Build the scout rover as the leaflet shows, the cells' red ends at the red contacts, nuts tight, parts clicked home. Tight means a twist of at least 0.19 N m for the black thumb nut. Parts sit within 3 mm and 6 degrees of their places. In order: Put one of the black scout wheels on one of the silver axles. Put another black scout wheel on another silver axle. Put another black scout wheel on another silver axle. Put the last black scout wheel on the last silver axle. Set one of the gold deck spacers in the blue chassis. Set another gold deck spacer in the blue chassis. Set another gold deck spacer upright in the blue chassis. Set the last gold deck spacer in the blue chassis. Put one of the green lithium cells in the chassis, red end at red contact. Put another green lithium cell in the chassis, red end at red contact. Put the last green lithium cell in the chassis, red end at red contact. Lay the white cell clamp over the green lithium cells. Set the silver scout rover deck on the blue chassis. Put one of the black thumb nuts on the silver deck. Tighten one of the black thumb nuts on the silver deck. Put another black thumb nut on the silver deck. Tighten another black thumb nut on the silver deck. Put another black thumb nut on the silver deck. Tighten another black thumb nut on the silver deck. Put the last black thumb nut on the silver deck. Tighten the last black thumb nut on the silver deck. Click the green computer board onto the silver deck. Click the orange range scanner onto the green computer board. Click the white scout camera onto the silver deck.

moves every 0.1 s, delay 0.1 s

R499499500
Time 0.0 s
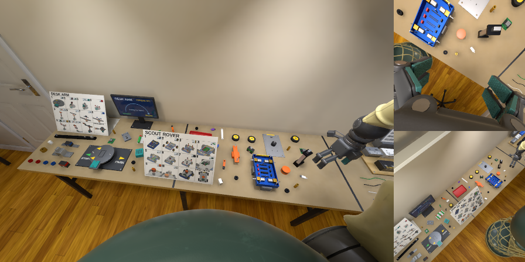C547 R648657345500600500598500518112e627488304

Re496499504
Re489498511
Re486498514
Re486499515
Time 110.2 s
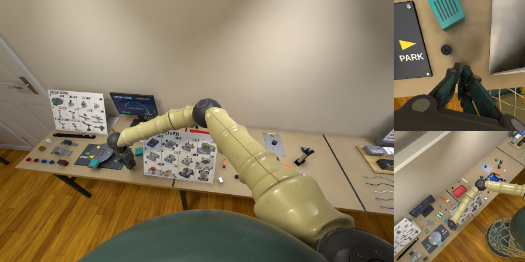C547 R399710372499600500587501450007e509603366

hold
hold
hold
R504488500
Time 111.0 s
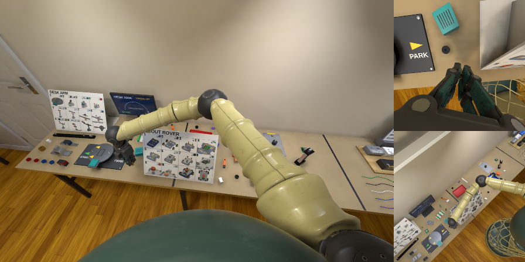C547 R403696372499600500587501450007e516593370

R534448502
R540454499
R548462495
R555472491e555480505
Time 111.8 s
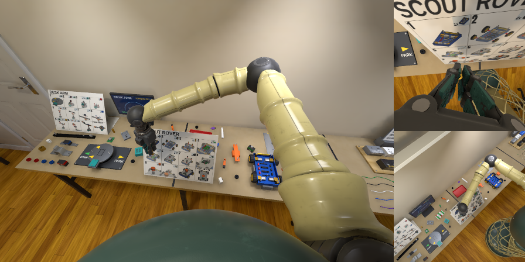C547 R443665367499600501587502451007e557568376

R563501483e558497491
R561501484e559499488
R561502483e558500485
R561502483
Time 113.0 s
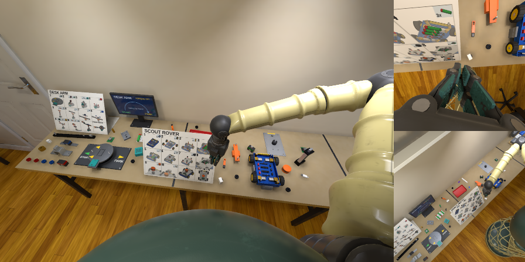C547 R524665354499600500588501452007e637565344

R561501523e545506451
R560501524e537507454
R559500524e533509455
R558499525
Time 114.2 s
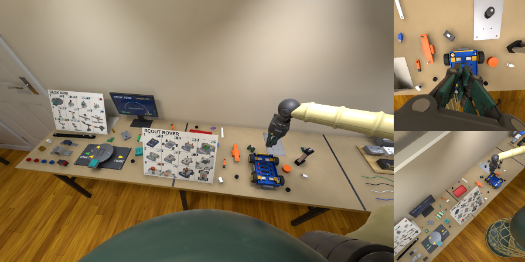C547 R601671385499600500589501454007e672574296

R529546504
R518539502501499500500
R509528500
R502514499
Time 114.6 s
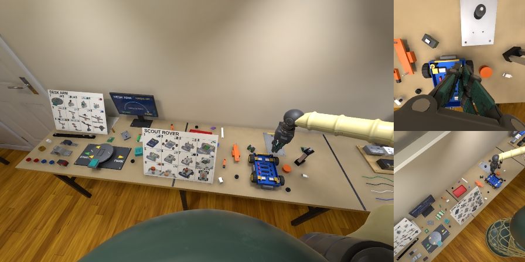C547 R613688387499600500589501455007e672577297

hold
hold
hold
hold
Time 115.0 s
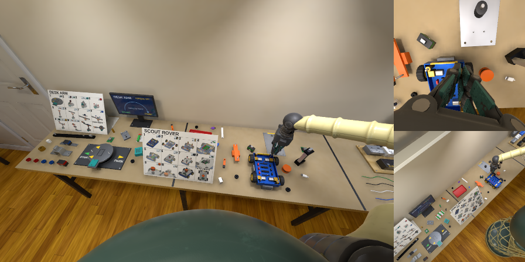C547 R614692387499600500589501455007e671577298

R500500500
R500499499
R500497497499500500500
R499496497498500500500
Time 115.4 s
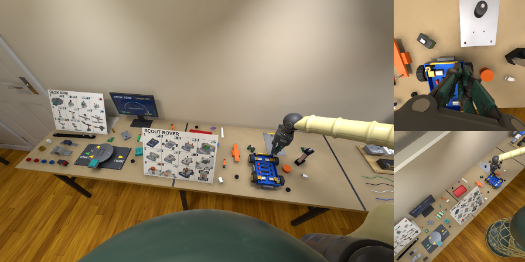C547 R614692387499600500589501455007e672577298

hold
R499500500
R499503500
R499505499
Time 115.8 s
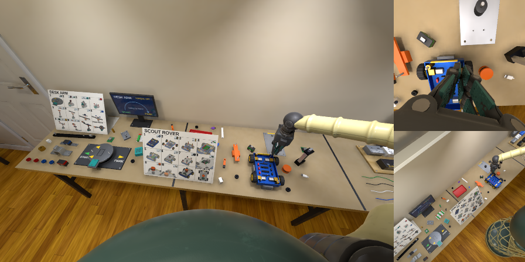C547 R614691386499600498589500455007e672577298

R500505499
hold
hold
R499508500e498494508
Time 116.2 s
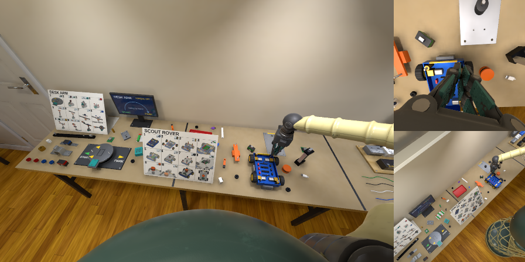C547 R614693386499600498589500455007e671577299

R499516500e495495511
R500525499e495500512
R501531499
R501532499
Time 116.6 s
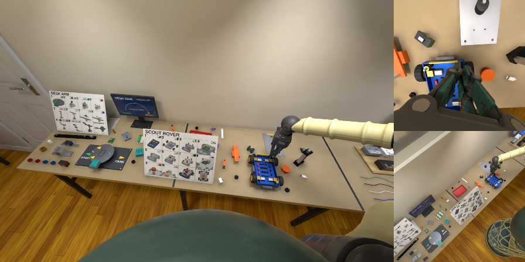C547 R615697388500600499589500455008e671577302

R502530499499500501500
R502525499
hold
hold
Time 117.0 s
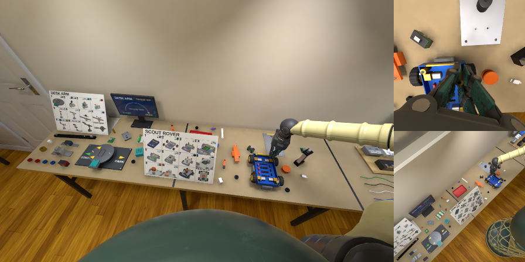C547 R615701388499600500589500455007e670578304

R502519499
R502519499499500501515
R502518499499500501507
R502516500
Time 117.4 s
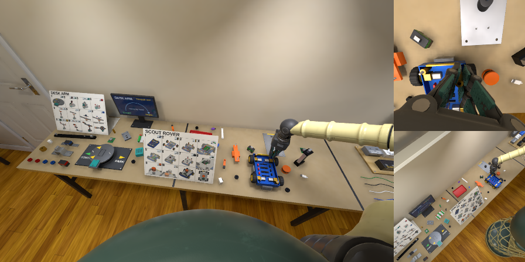C547 R615703387499600499589501454014e670578304

hold
hold
hold
R497498499500500499500
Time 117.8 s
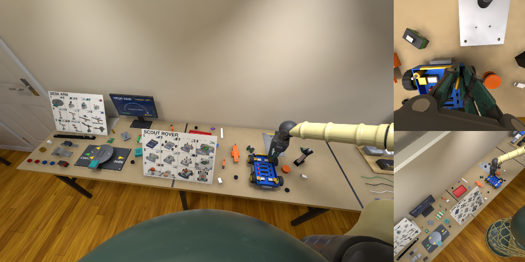C547 R613705386498600499589501455014e666578304

hold
hold
hold
hold
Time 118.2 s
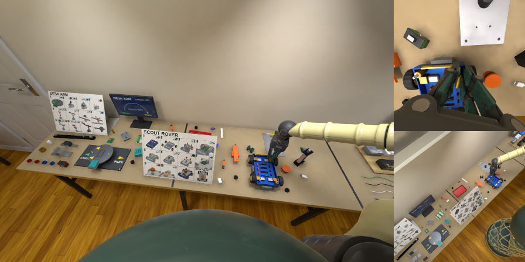C547 R612705386499600499589500455014e666578304

hold
hold
hold
R503502500
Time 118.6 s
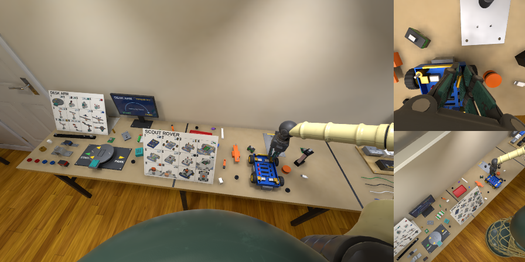C547 R615705386499600499589500455014e669578304

R503502500
hold
R499500499
hold
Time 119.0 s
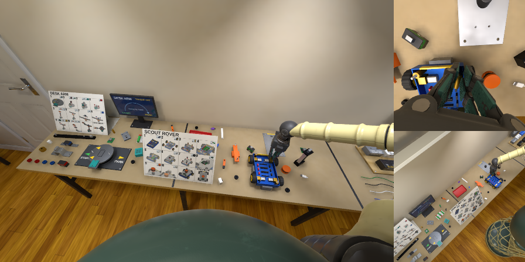C547 R615705386499600499589501455014e668578304

hold
R499496499
R499490500500500500505
R499486500
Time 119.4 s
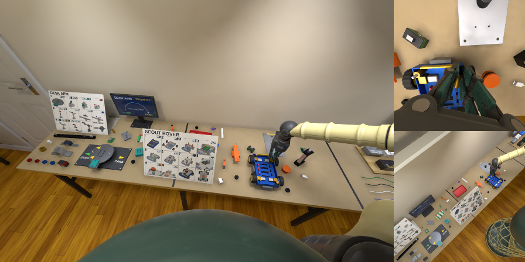C547 R615704386499600499589500455014e669578304

R499485500
R498488498505499496500
R497492496510497491500
R496494495515496487500
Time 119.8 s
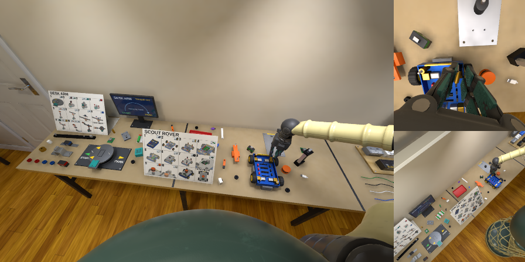C547 R615699386503600504590499456019e670578300

R496495495519495484500
R496498493520495483500
R495501492521495482500
R495504493521494482500
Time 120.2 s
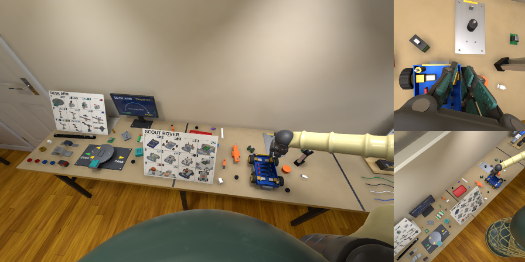C547 R614698383525592531591489461019e672579296

R495507493521494483500
R495508494519495485500
R496508495516496487500e489513521
R497506497510498492500e493510514
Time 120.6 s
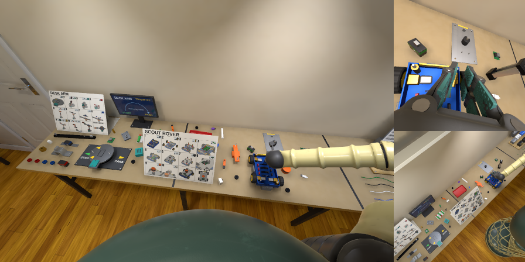C547 R612700381541571558590478463019e670582302

Re497504506
hold
hold
hold
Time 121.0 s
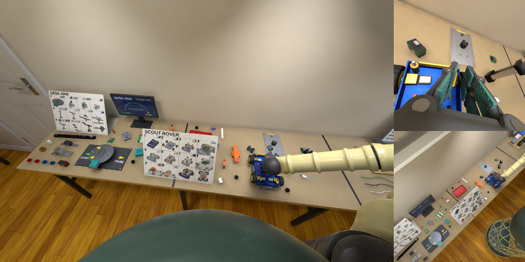C547 R612702380543565562590476463019e668584306

hold
R499499500
R497498500
hold
hold
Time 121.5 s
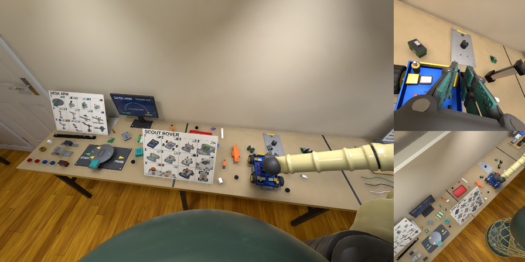C547 R611701380543565562590476463019e668584306

hold
R499501500
R497502500
R497503500
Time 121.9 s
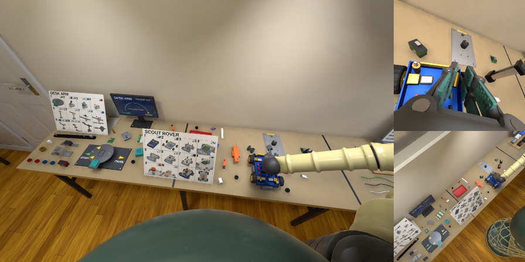C547 R611702380543565562590476463019e667584306

R499504500
R501505499
R501506499
R501505499
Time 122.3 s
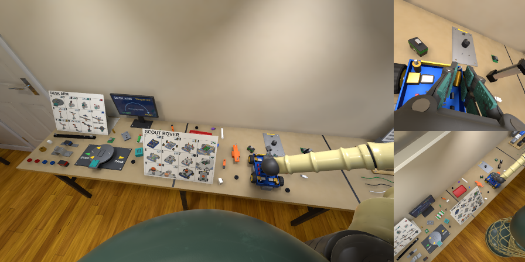C547 R611704380543565562590476463019e666585308

R500503500
hold
hold
R500501500500499500481
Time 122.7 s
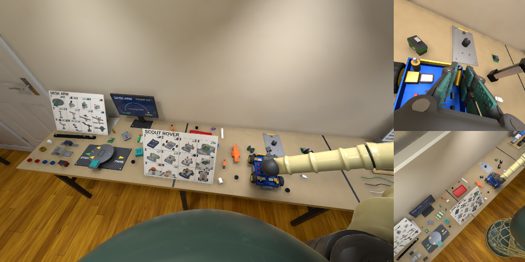C547 R611705380543565563590476463019e666585309

hold
hold
hold
hold
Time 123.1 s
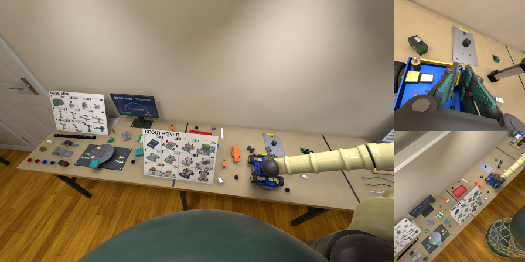C547 R611705380543565563590476463013e666585308

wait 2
R499498499
R499496498
R499491498
R498486497
R498482496
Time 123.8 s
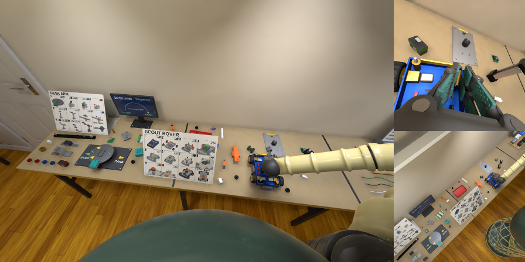C547 R611703380543565563590476463013e667585307

R498482497
R498489498
hold
hold
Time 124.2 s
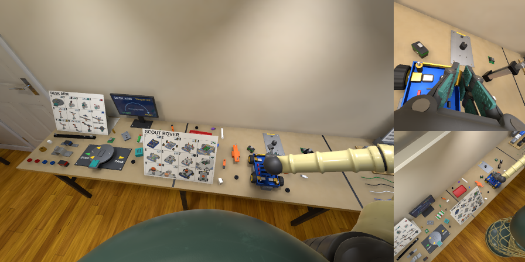C547 R610697379543565563590476463013e669583303

R501495504494500503500
R502490507488500507500
R503490508482499510500
R504493508478499513500
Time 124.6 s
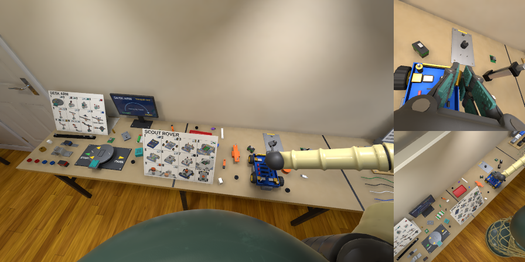C547 R611695380539572557591478465013e671581299

R503495508476500514500
R503496509475500514500
R502497509475500514500
R502497508475501514500e493496518
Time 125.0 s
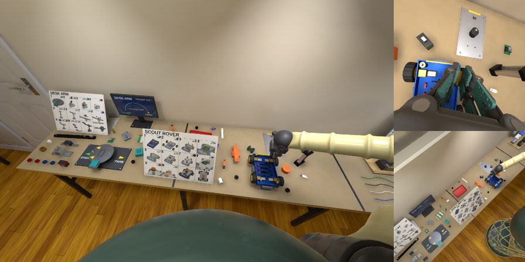C547 R612693384523593528595485473013e673578295

R502498508474501513500e490500524
R503500508472501513500e485500532
R504502509470502513500
R504503511468503513500
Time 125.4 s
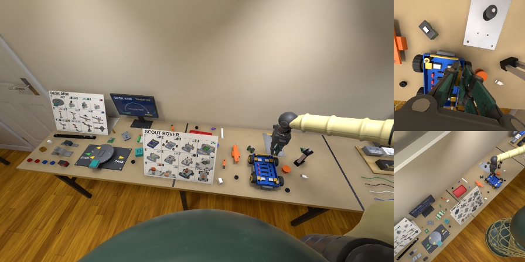C547 R614693387503599489597495475013e668576305

R503505511467503513500
R502507511469502511500
R502509509478502508500
R501509506487501504500
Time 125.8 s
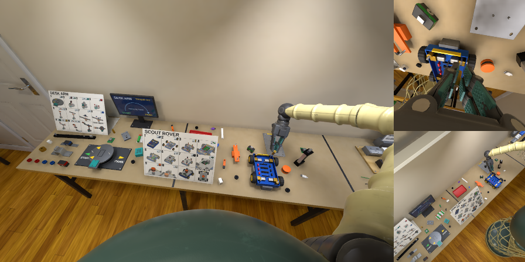C547 R616695392483582445596501472013e654580327

R501506501495500501500
R500501499499500500500
R499499499
hold
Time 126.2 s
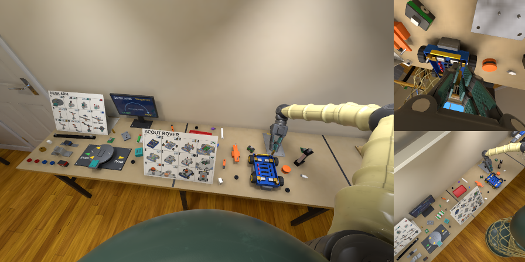C547 R616697393479574436596502471013e647584334

hold
R500502500498500501500
R500504499496500502500
R499505500
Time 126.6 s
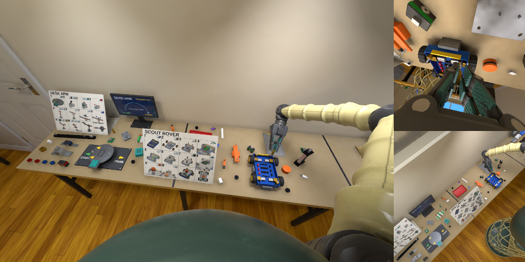C547 R616698394479573436596502471013e647585335

R499505500
R499505500
R499499499
hold
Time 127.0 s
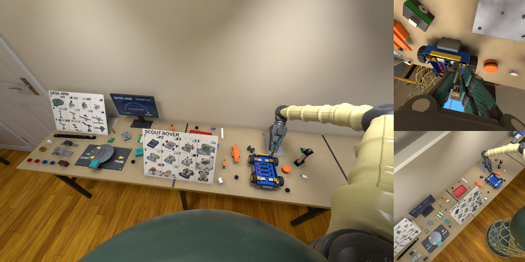C547 R616699394478571433596502471013e645587337

R500499499
hold
hold
hold
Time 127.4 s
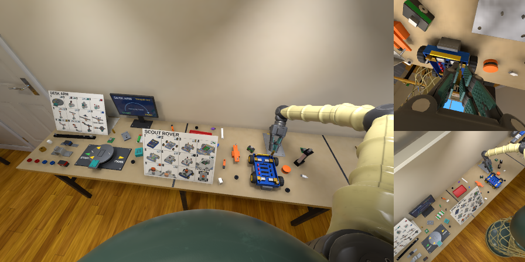C547 R616699393478572434596503471013e646586336

R500499500499500501500
R500498500
R500498499499500501500
hold
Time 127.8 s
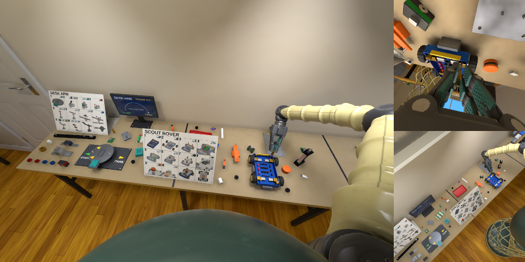C547 R616699393477571433596503471013e645587336

R499500499
R499503500
R499505500
R499499500
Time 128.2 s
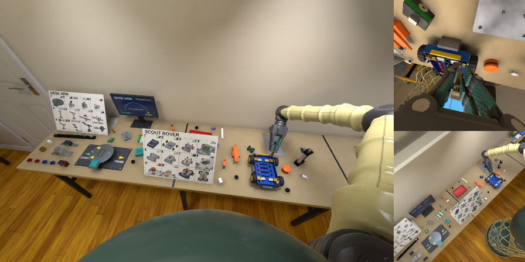C547 R616699393477570433596504471013e645587337

hold
hold
hold
hold
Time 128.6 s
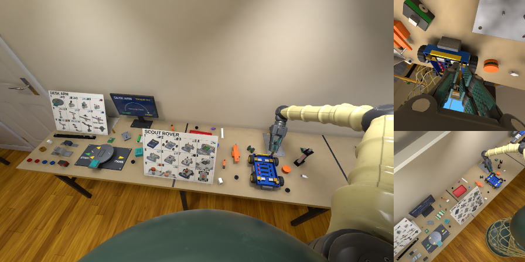C547 R616699393477570433596504471013e645587337

hold
hold
R500499499
R500497499
hold
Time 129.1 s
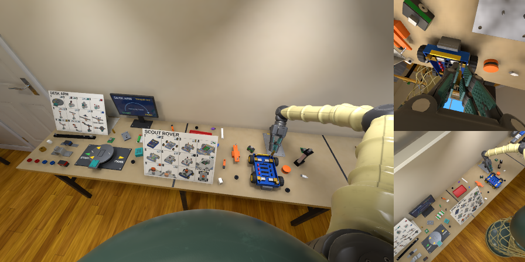C547 R616699393477570433596504471013e645587336

hold
R499501499
R499503500
R499504500
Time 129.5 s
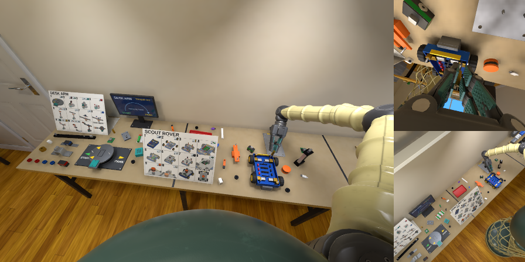C547 R616699393477570433596504471013e645587336

R499505500500500500500
R499499500
hold
hold
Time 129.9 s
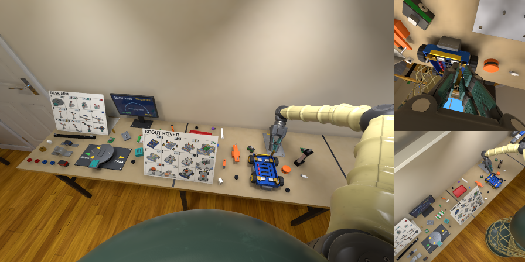C547 R616699393477570432596503471013e645587337

hold
hold
hold
R500500499
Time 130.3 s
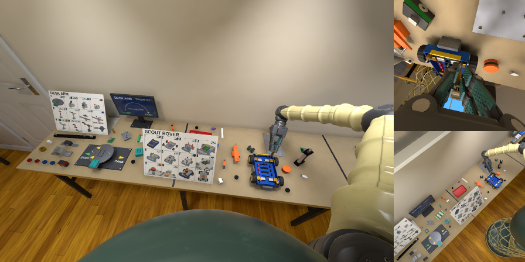C547 R616699393477570433596504471013e645587337

R500501499
R499502499
hold
hold
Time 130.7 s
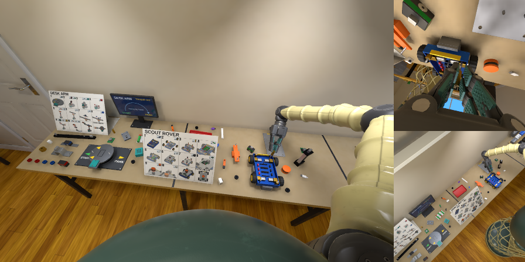C547 R616699393477570432596504471013e645587337

hold
R500502499
hold
R499502498
R498502498
R498502499
R499502501
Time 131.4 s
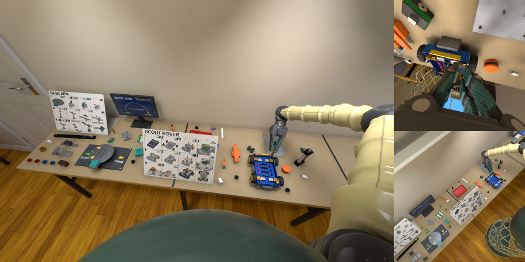C547 R616699393477570432596503471013e645587337

hold
hold
R500502501
R501502500
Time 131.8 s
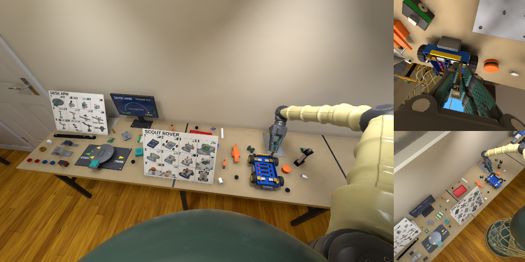C547 R616699394477570432596503471013e645587337

R502502499
R502502498
R501502497
R499500499
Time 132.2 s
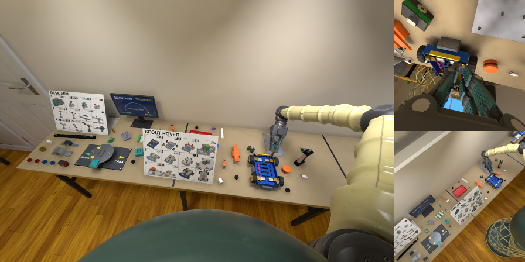C547 R617700393477570433596504471012e645587337

R499500500
R498501500
R499502500
R499503500
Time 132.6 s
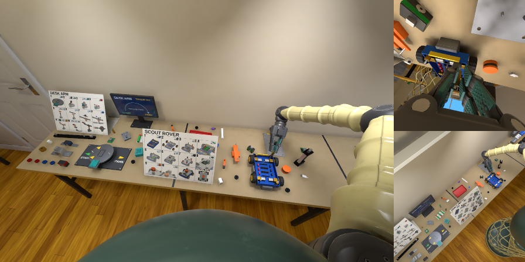C547 R617701393477570433596504471012e645588337

R500503499
R500503499
R499503500
R499503500
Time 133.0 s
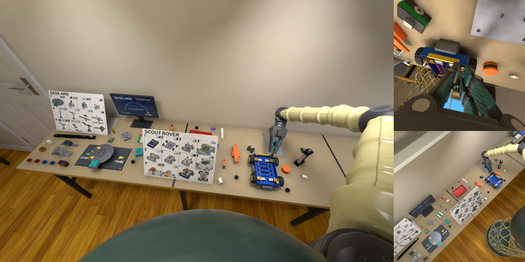C547 R617702393477570433596504471012e644589337

R499503500
R499503499
R499503499
R499503499
